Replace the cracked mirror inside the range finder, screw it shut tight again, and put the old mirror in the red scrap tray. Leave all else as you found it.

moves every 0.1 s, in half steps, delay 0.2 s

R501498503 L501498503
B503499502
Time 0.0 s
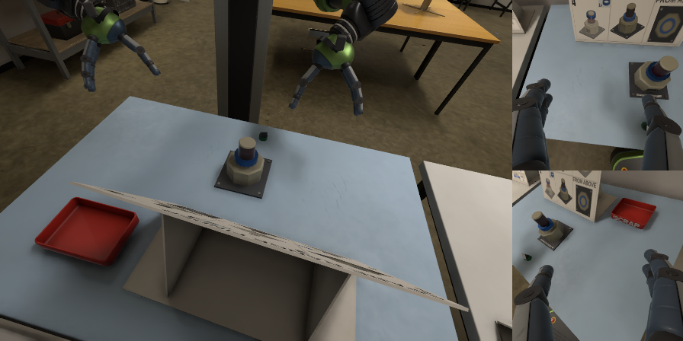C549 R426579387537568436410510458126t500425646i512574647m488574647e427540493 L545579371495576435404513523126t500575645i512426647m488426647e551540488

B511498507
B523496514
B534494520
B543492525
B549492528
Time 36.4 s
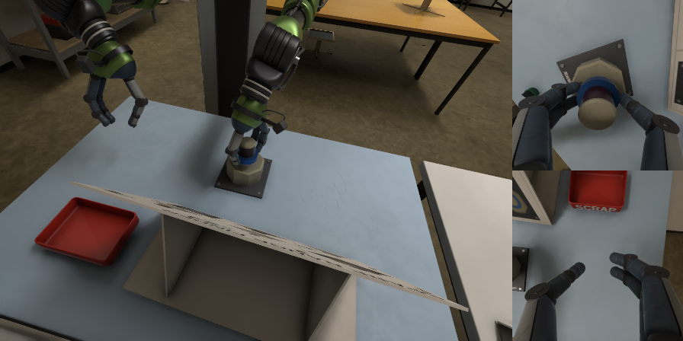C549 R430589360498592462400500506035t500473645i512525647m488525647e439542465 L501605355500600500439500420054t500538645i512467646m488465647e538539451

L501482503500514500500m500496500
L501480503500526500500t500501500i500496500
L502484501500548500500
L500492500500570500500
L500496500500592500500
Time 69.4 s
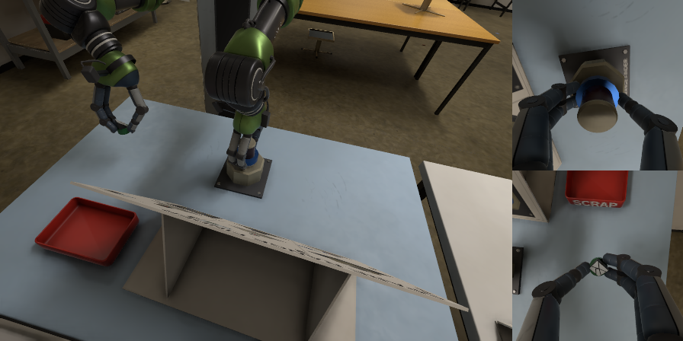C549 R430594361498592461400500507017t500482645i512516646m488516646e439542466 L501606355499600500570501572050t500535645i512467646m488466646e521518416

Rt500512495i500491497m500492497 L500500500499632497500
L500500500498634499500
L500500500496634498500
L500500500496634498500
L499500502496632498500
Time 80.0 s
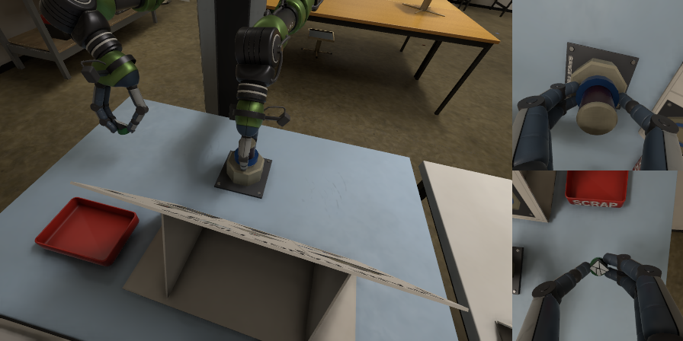C549 R430594361498592461400500507017t500482645i512516646m488516646e439542466 L501606355500600500488500401054t500537645i512465647m488465646e536539452

L501498503500436500500i500495500
L499500502500414500500i500497500
L499500502500392500500i500499500
L500498500500376500500
L501496498498368499500t500500501
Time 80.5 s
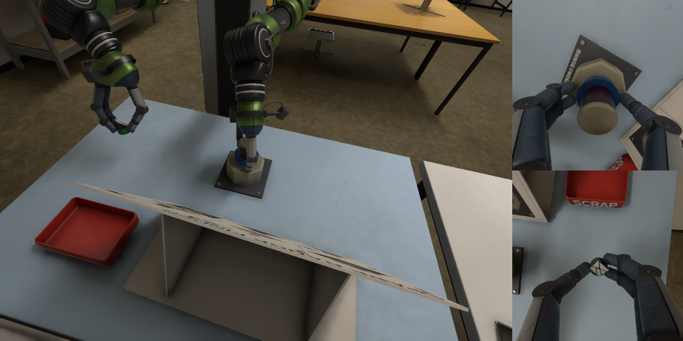C549 R430594361498592461400500507017t500482645i512516646m488516646e439542466 L501606355500600501530501405063t500541645i512460647m488460646e532538448

L501498498499366497500
L502498501501364498500
L501498503501364498500
L501496503502364501500
L501498503502366501500
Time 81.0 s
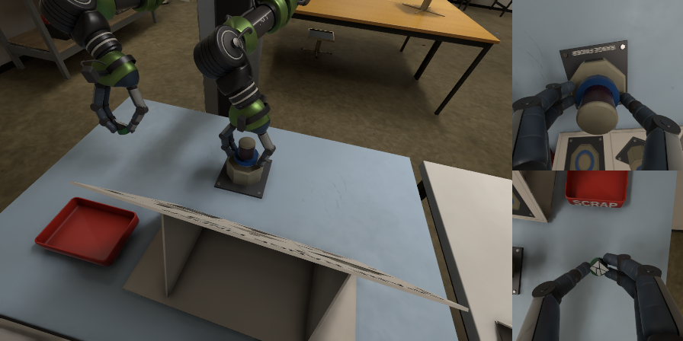C549 R430594361498592461400500507017t500482645i512516646m488516646e439542466 L501606355499600499599500484063t500541646i512460647m488460646e523530433

L503496503502366501500
L503498503502364501500
L503496503504364502500
L503498503504364502500
L503498503503364503500
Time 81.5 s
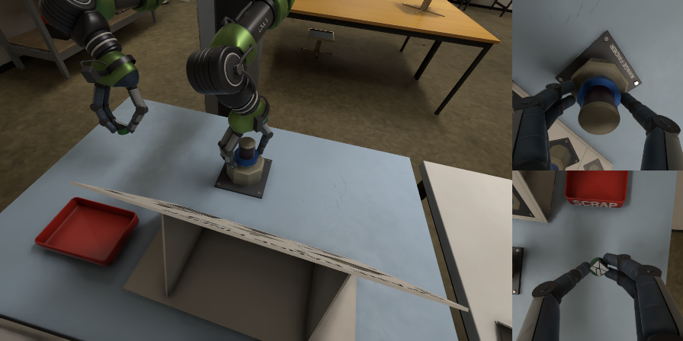C549 R430594361498592461400500507017t500482645i512516646m488516646e439542466 L501606355501600499565501576063t500541646i512460647m488460646e520518416

L502498505501364503500
L502498505501364503500
L502498505501364503500
L501498503498364504500
L501498503498364504500
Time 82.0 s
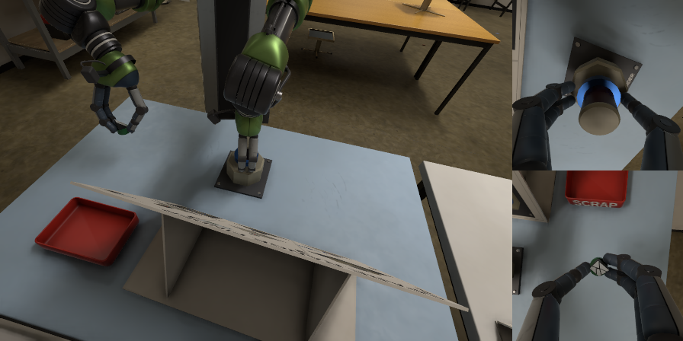C549 R430594361498592461400500507017t500482645i512516646m488516646e439542466 L501606355502600500468501595063t500541646i512460647m488460646e528520417

L501498503498364504500
L501498503498364504500
L498498504498364504500
L498498504497364503500
L499498502497364501500
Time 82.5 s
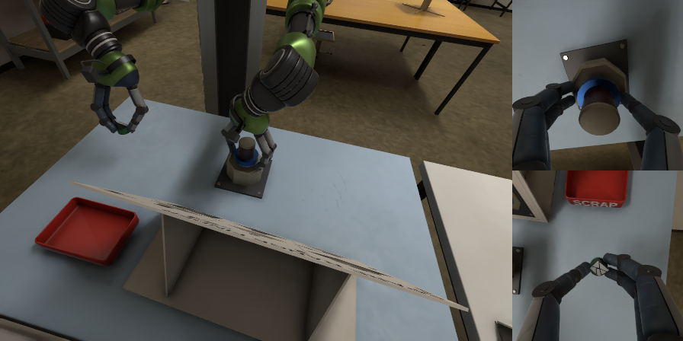C549 R430594361498592461400500507017t500482645i512516646m488516646e439542466 L501606355501600501405501532063t500541646i512460647m488460646e536533434

L499498502497368501500
L497498501497380503500
L497498501495396502500
L500498500496420500500
L500498500496440500500
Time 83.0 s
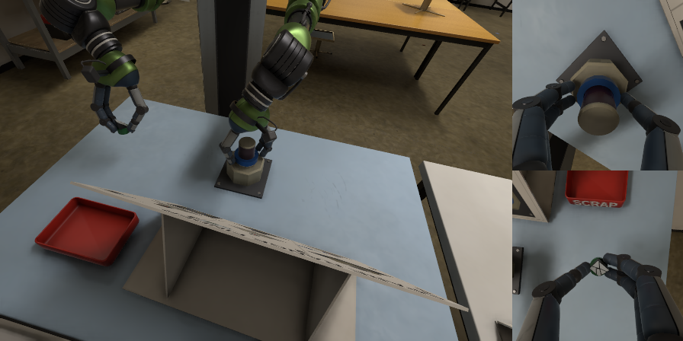C549 R430594361498592461400500507017t500482645i512516646m488516646e439542466 L501606355500600502421501439063t500541646i512460647m488460646e538539449

L500498500497466501500
L499498502498484499500
hold
hold
hold
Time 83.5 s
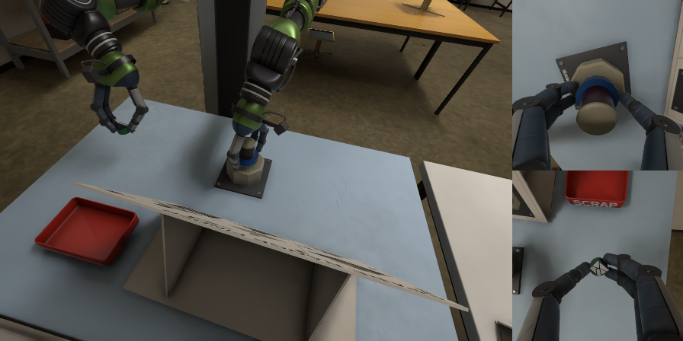C549 R430594361498592461400500507017t500482645i512516646m488516646e439542466 L501606355500600500447500415063t500541646i512460647m488460646e537539451

Lt500496500i500504500m500504500
L501498503500502500500t500495500i500505500m500505500
L501498503500504500500t500495500i500505500m500505500
L502498501500506500500t500495500i500505500m500505500
L502500501500512500500t500499500i500505500m500505500
L502500501500520500500i500501500m500501500
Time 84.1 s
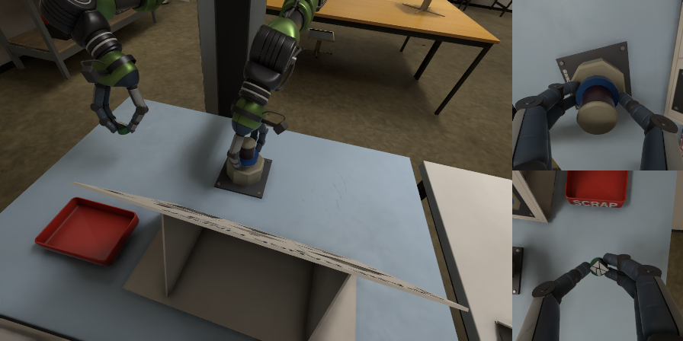C549 R430594361498592461400500507017t500482645i512516646m488516646e439542466 L501606355500600500446500416055t500537646i512464647m488465646e537539451

L501498503500536500500t500493498i500505499m500504499
L501498503500554500500t500485496i500510498m500509498
L502500501500578500500t500480495i500514497m500513497
L502500501500596500500
L504498502501612503500i500514498m500513498
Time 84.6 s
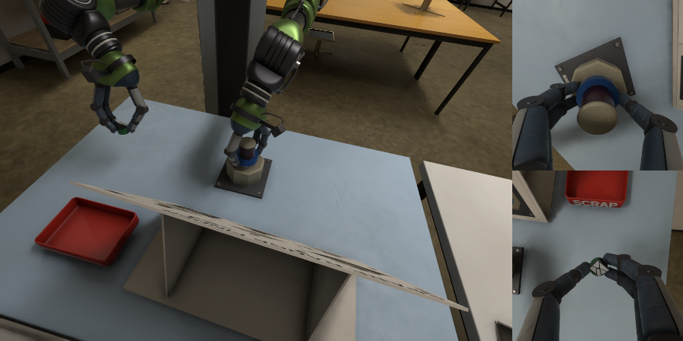C549 R430594361498592461400500507017t500482645i512516646m488516646e439542466 L501606355501600500422501437051t500535645i512466646m488467646e538539449

L502498501501624503500
L502498501501630503500
L502498501500632500500
L502498501502632501500
L502498501502632501500
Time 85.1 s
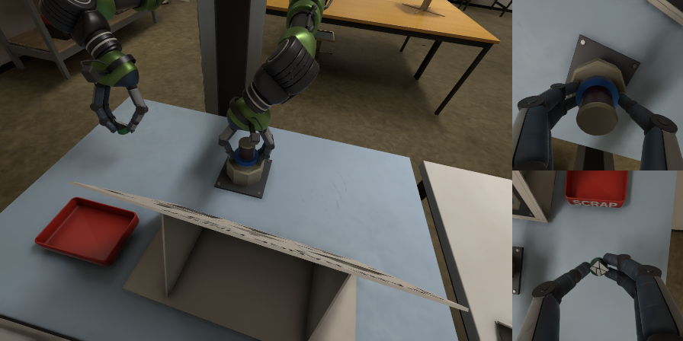C549 R430594361498592461400500507017t500482645i512516646m488516646e439542466 L501606355501600499401501514050t500534645i512466646m488467646e536533434

L502498501502632501500
L502498501503632499500
L502498501503632499500
L502498501501632498500
L502498501501632498500
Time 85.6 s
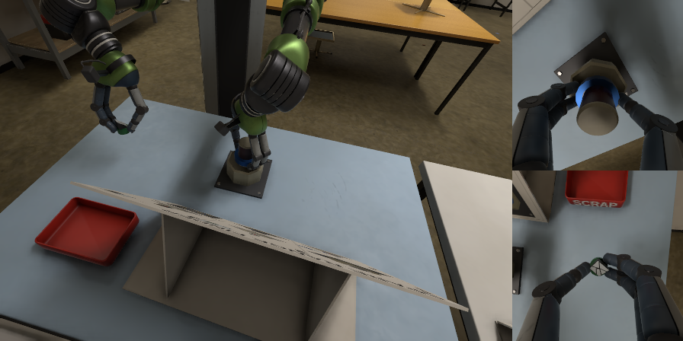C549 R430594361498592461400500507017t500482645i512516646m488516646e439542466 L501606355500600499458501591050t500535645i512467646m488467646e529521417

L502498501501634498500
L500498500501634498500
L500498500501634498500
L500498500499632497500
L500498500499632497500
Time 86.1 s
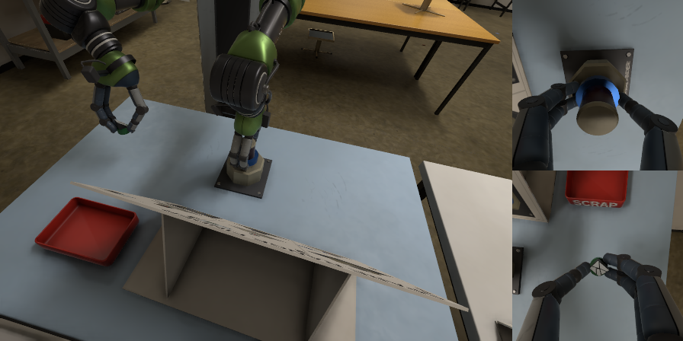C549 R430594361498592461400500507017t500482645i512516646m488516646e439542466 L501606355499600500554501584050t500535645i512467646m488468646e521517415

L499498502497632497500
L499498502497632497500
L499498502496632498500
L501498503498634499500
L501498503498634499500
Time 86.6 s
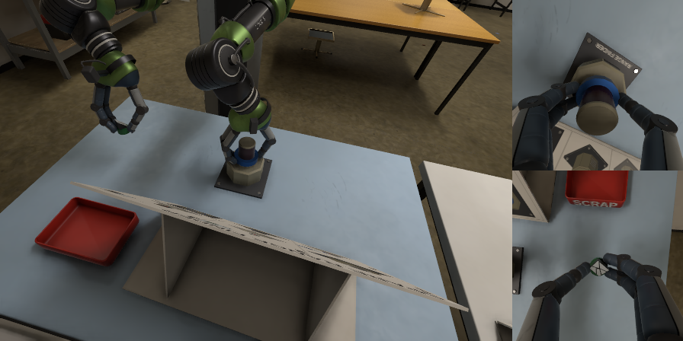C549 R430594361498592461400500507017t500482645i512516646m488516646e439542466 L501606355499600501600501500050t500535645i512467647m488468646e522528431

L501498503496634498500
L499498502496632500500
L501498503496630500500
L501498503497618501500
L501498503496604500500
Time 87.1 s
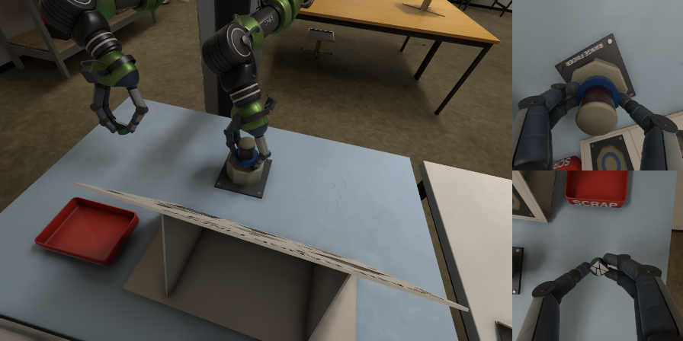C549 R430594361498592461400500507017t500482645i512516646m488516646e439542466 L501606355500600502554501416050t500535645i512467647m488467646e531537447

L502498501497582501500
L502498501497560501500
L500498500497534501500
L502498501497516501500
hold
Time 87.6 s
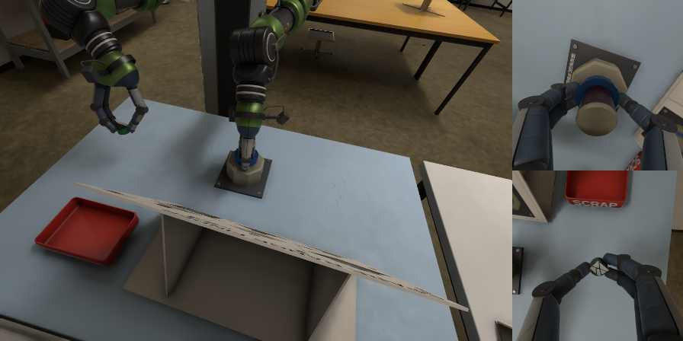C549 R430594361498592461400500507017t500482645i512516646m488516646e439542466 L501606355501600501490501401050t500535645i512466647m488467646e535539452

hold
hold
L501498503t500486498i500511498m500510498
L501498503500498500500t500495499i500504499m500503499
L501498503500496500500t500501500i500499500m500499500
L501498503499490502500t500502500i500498500m500498500
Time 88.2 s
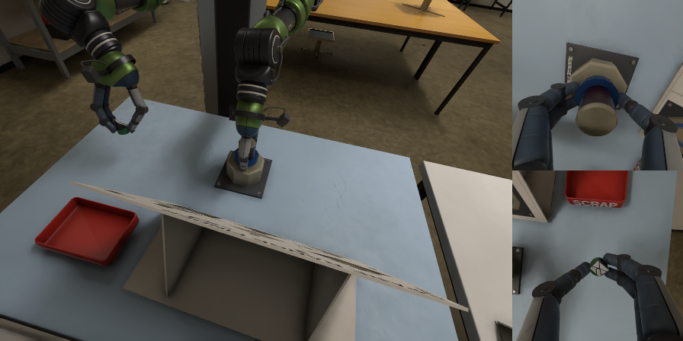C549 R430594361498592461400500507017t500482645i512516646m488516646e439542466 L501606355500600500486500401051t500535645i512466647m488467646e536539452

L501498503497478501500t500503500i500497500m500497500
L501498503498460499500t500504500i500496500m500496500
L501500503500436500500t500505500i500496500m500495500
L499500502500414500500t500503500
L499500502500392500500m500498500
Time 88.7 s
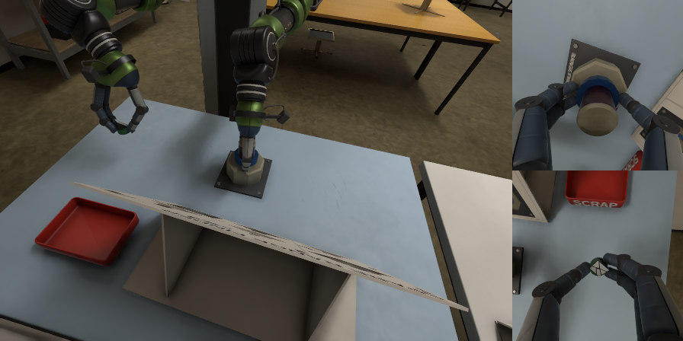C549 R430594361498592461400500507017t500482645i512516646m488516646e439542466 L501607355500600500515500401062t500541645i512461647m488461646e535539451

L500498500500376500500
L501496498498368499500
L501496498499364497500
L500498500501364498500
L501498503503364499500
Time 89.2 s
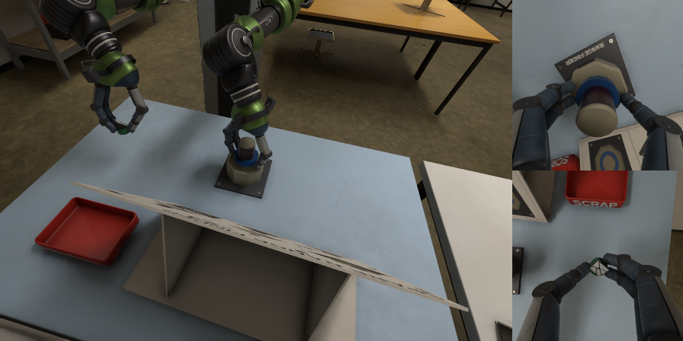C549 R430594361498592461400500507017t500482645i512516646m488516646e439542466 L501607355499600500584500445063t500541645i512460647m488460646e527534440

L501498503502366501500
L501496503503366499500
L501496503502366501500
L503496503502364501500
L503498503502364501500
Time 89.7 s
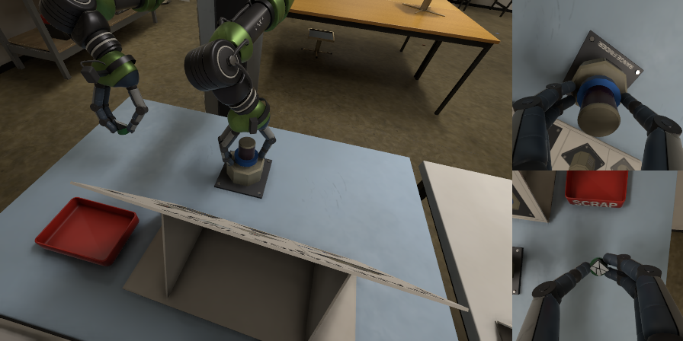C549 R430594361498592461400500507017t500482645i512516646m488516646e439542466 L501607355500600499590500543063t500541645i512460647m488460646e520522422

L503498503502364501500
L503496503501364503500
L502498505501364503500
L503498503500364504500
L503498503500364504500
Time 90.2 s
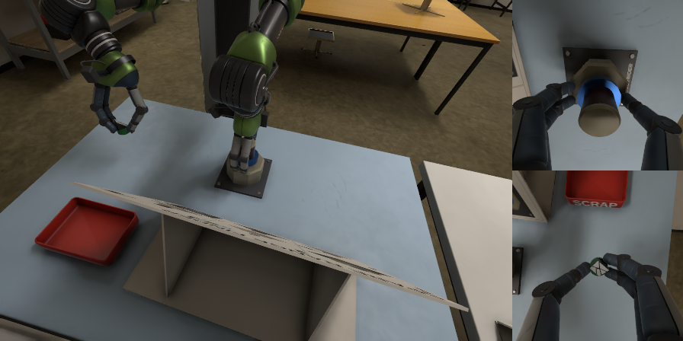C549 R430594361498592461400500507017t500482645i512516646m488516646e439542466 L501607355502600499509501600063t500541645i512460647m488460646e524517414

L501498503500364504500
L500498504500364504500
L500498504498364504500
L501498503498364504500
L499498502497364503500
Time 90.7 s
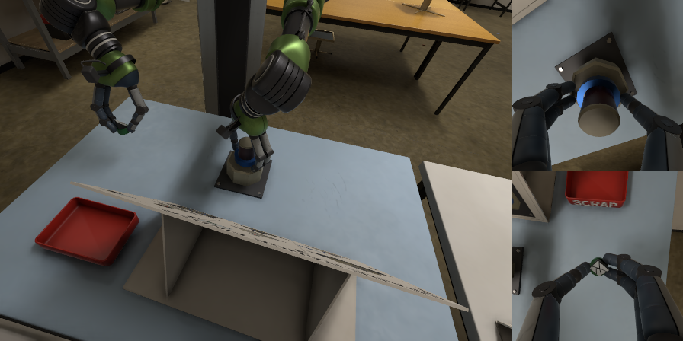C549 R430594361498592461400500507017t500482645i512516646m488516646e439542466 L501607355501600500419501559063t500541645i512460647m488460646e534528426

L499498502497364503500
L499498502497364501500
L499498502497368501500
L497498501497380503500
L497498501495396502500
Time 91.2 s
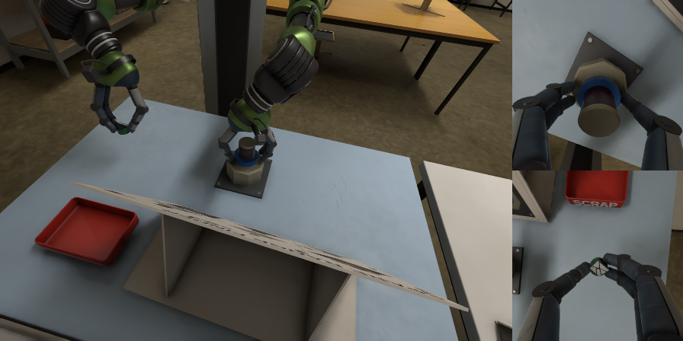C549 R430594361498592461400500507017t500482645i512516646m488516646e439542466 L501607355501600502408502461063t500541645i512460647m488460646e537537444

L498498499496418500500
L500498500496440500500
L500498500497466501500
hold
hold
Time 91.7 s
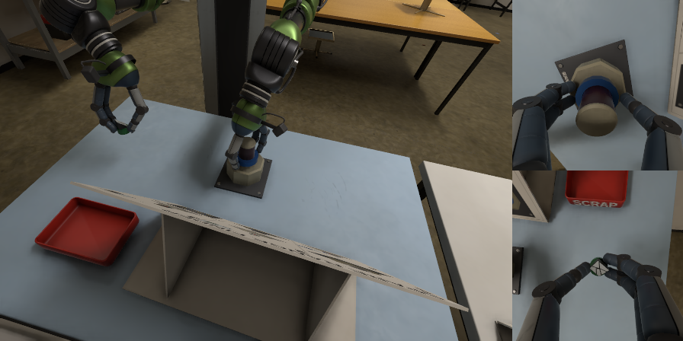C549 R430594361498592461400500507017t500482645i512516646m488516646e439542466 L501606355500600500445500416063t500541645i512460647m488460646e537539451

hold
Lt500496500i500504500m500504500
Lt500495500i500505500m500505500
L500498504500504500500t500495500i500505500m500505500
L501498503500506500500t500495500i500505500m500505500
L501498503500512500500t500495500i500505500m500505500
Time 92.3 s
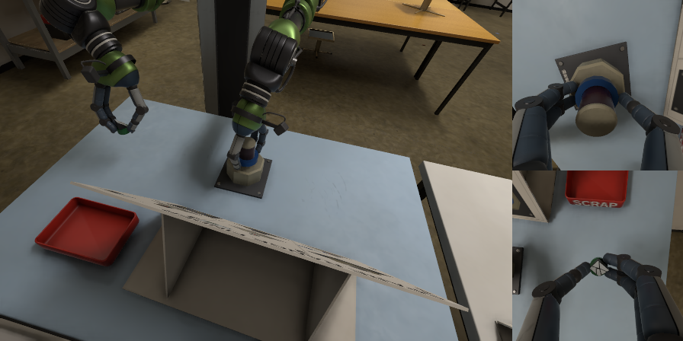C549 R430594361498592461400500507017t500482645i512516646m488516646e439542466 L501606355500600500446500416056t500537645i512464647m488464646e537539451

L501498503500520500500t500500501i500501500m500505500
L501498503500536500500t500492499i500506499m500506499
L501500503500554500500t500483496i500513497m500512498
L502500501500576500500t500475493i500518496m500516496
L502500501500596500500m500516496
